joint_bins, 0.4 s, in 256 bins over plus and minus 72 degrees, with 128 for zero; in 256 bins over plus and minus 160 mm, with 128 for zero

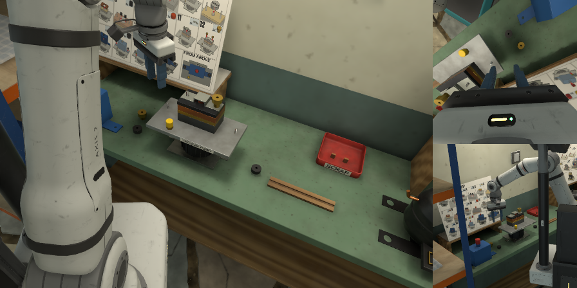R joints -81 18 103 0 59 45, 140 489 172, 0 0 -100, -58 81 -1, 38. Torso joints 455. Base. Camera 206 -188 648, 11 68 -72, 99 -8 8

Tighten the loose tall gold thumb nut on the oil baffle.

118 143 128 127 113 101 89 128 128 128 128
